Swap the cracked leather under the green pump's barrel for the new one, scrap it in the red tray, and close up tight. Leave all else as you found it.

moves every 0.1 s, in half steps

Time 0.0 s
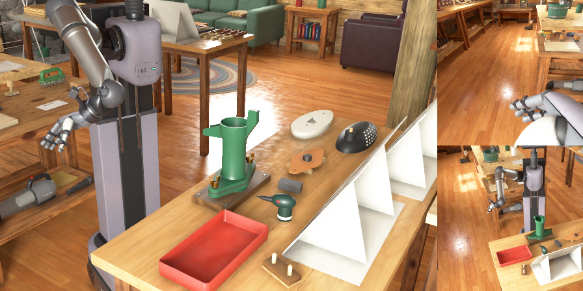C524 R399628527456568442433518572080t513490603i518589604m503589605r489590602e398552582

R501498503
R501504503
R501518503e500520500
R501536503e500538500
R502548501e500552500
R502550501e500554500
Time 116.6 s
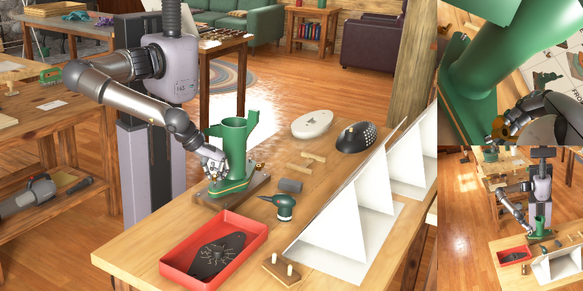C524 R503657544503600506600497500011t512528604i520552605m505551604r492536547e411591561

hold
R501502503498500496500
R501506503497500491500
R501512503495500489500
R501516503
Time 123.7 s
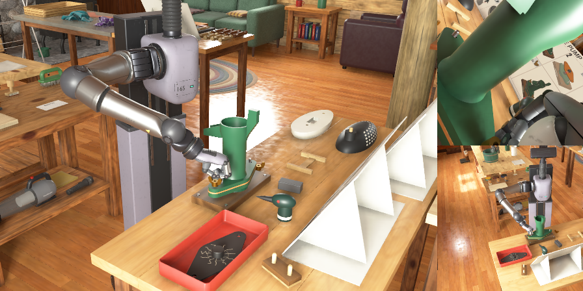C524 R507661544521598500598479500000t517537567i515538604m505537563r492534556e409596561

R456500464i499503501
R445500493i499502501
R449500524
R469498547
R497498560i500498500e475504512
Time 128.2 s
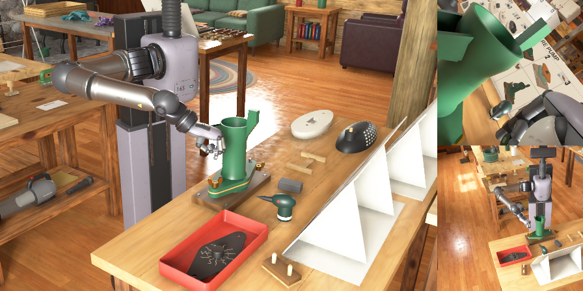C524 R503638542518598503598482491000t517537567i515539604m505537563r492534556e403594565

R529376533508526510500
R529378540506530509500
R533390555505536511500
R537406567506540513500
R540430577505544515500
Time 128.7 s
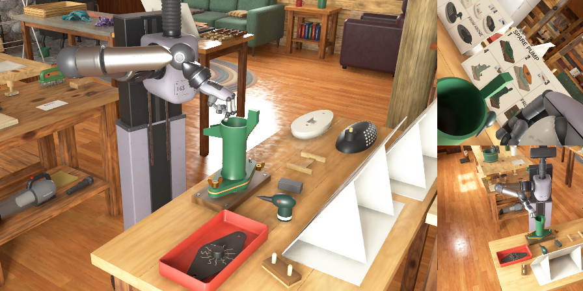C524 R510615552511599504594491466000t517537567i515540604m505537563r492534556e408583564

R542452578503544517500
R544474579500544514500
R545488580500544512500e579434507
R548504580499544509500e587440509
R549516578499544509500e598444514
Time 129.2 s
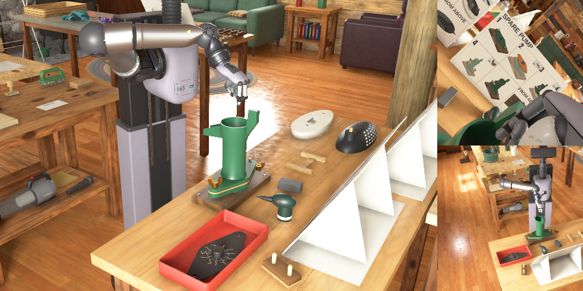C524 R518610567503600503580499440000t517537567i515540604m505537563r492534556e424568565

R552532575498546506500e608448521
R554548571497546505500e618456525
R556568568498546503500e627470529
R554584567498544503500e635486531
R549598561498542503500e632504532
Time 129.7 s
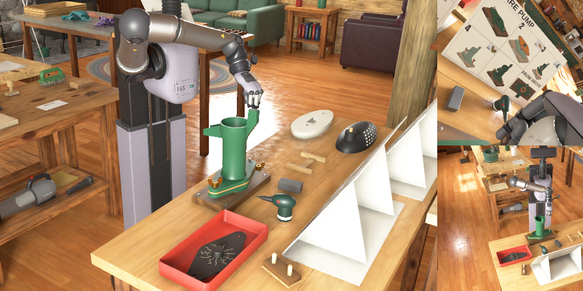C524 R529622582499600501556501417000t517537567i515540604m505537563r492534556e449559570

R539608557499538502500e625520532
R533612552499536502500e615532533
R525614550500534500500e608546533
R519614548498532499500e601556533
R516616549499532497500e593564533
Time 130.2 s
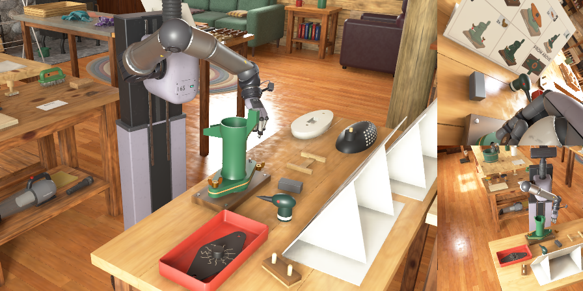C524 R537648594497600501530501404000t517537567i515540604m505537563r492534556e475566577

R511616548498530496500e587570535
R510610547499528494500
R504576534498520496500
R502538518
hold
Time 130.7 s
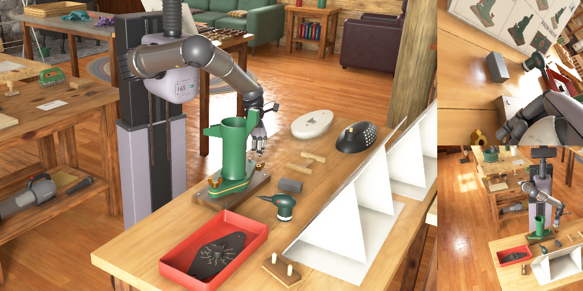C524 R538666601500600500514500401000t517537567i515540604m505537563r492534556e489578583

hold
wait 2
Rt500500507i499507502m500500503
Rt499493525i500523505m499504519
Rt496473536i500538502m499519535
Rt496457529i505539499m500546538
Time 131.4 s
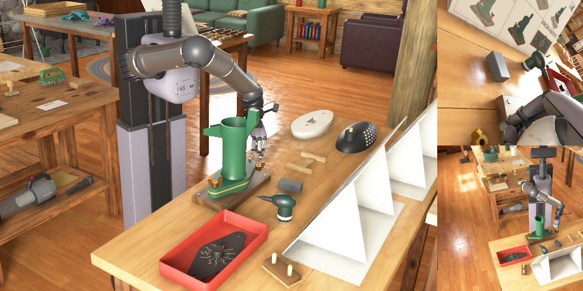C524 R538666601500600500514500401006t516531591i514560608m504540581r492534556e489579584

Rt497461513i505528496m501545524
Rt499474500i504517496
Ri503509498m501516500
hold
hold
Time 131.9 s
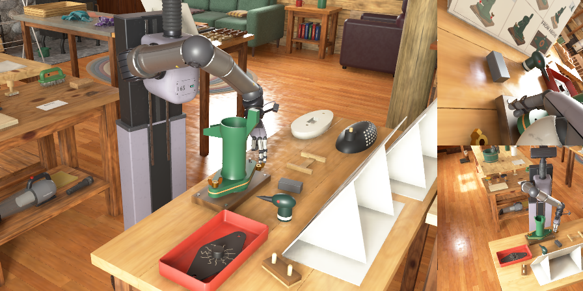C524 R538666601500600500514500401080t513491603i519587605m505587606r492534556e489579584

hold
R499510502t499509501i500494501m500496500
R499520502t499514501i500487501m500489500
R497528501t500516501i500485501m500489500
R497532501501500498500t500513500i500488500m500489500
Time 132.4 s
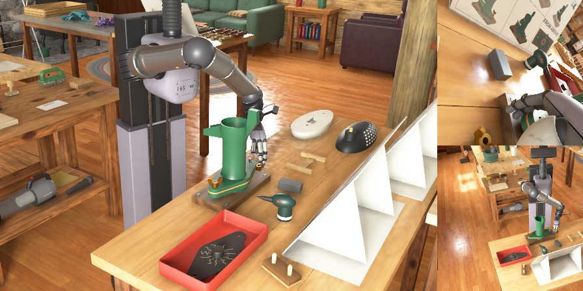C524 R538669601500600500514500401064t513502604i520577605m505580606r492534556e490580584

R499540502t500512500i500488500m500488500
R499546502t500507500i500490500m500488500
R499538502t500505500i500495500m500490500e511530502
R499526502i500497500
Rt500505499i500497499m500498499
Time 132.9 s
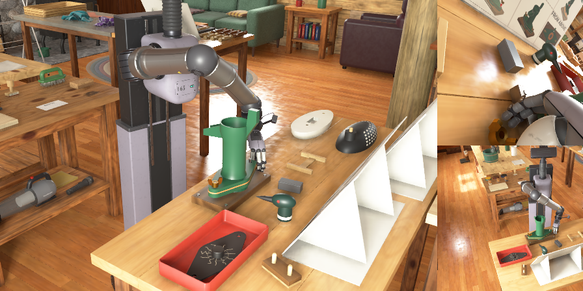C524 R538676601500600500514500401040t513513604i520565605m505566606r492534556e492585584

Rt500501500i500499500m500499500
hold
Rt500502500i500497500m500496500
Rt500511500i500488500m500488500
Ri500488500m500488500
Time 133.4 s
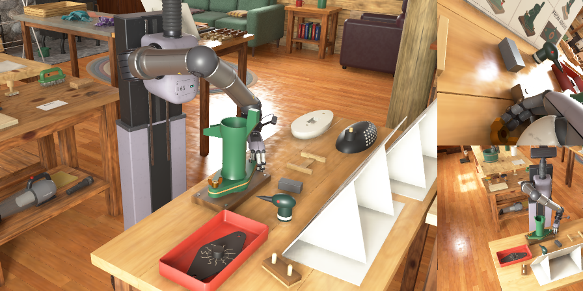C524 R538677601500600500514500401024t513520604i520557605m505558605r492534556e492586584

Rt500511500i500490500m500490500
Rt500504499i499498499m500497499
Rt501511497i499495498m500495498r500500498
Rt502519493i498491497m499492496
Rt502519493i498489497m499491496r500500497
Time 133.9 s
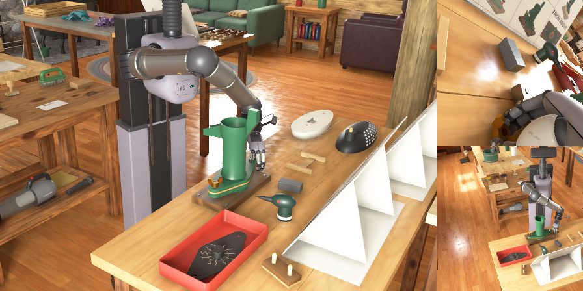C524 R538677601500600500514500401011t513528603i520553605m505551604r492534554e492586584

Rt501515495
R500500500t501511496i499490497m500495498r500500498
R500498500r500500498
R500492500t501512496i499491497r500500498
R499480502t501513496r500500498
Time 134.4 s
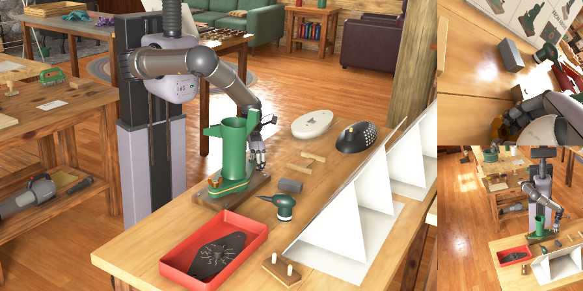C524 R538677601501600500514500401011t513527604i520552605m505550604r492534551e492586584

R499460502
R499444502r500500498
R500452500
hold
Rr500501499
